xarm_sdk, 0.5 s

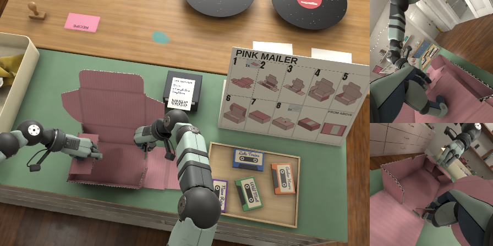R 571 -141 53, -13 1 -99, 16 99 -1, 0, tips 13 30 104, 17 41 105, 3 44 105, -10 46 102. L 526 18 87, -2 -22 -97, 9 97 -22, 25, tips 18 -11 91, 14 -61 92, 5 -36 62, -8 -34 56. Base. Camera 224 -263 1100, 38 0 -92, 1 -100 1
right.set_servo_cartesian([571.0, -141.5, 52.6, -179.3, -7.5, 170.7])
right.set_gripper_position(0)
right.move_thumb(12.8, 30.4, 104.3)
right.move_index(17.3, 41.4, 104.8)
right.move_middle(3.5, 44.2, 104.9)
right.move_ring(-10.4, 46.2, 102.5)
left.set_servo_cartesian([525.9, 18.5, 86.9, -167.0, 0.2, 174.8])
left.set_gripper_position(264)
left.move_thumb(17.7, -11.0, 90.7)
left.move_index(13.7, -61.0, 91.7)
left.move_middle(5.4, -36.3, 62.0)
left.move_ring(-8.4, -33.6, 56.0)
base.move(0.0, 0.0, 0.0)

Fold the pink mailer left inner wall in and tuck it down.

right.set_servo_cartesian([558.7, -141.7, 45.4, -180.1, 5.7, 170.9])
right.move_thumb(13.7, 39.2, 101.5)
right.move_index(16.9, 36.8, 102.9)
right.move_middle(3.7, 42.0, 103.7)
right.move_ring(-10.4, 44.2, 101.5)
left.set_servo_cartesian([525.7, 19.7, 83.6, -166.9, 0.0, 174.9])
left.set_gripper_position(287)
left.move_thumb(18.4, -8.0, 90.4)
left.move_index(13.4, -61.1, 91.7)
left.move_middle(5.4, -36.3, 62.4)
left.move_ring(-7.9, -33.7, 55.7)
base.move(0.1, -0.1, 0.0)
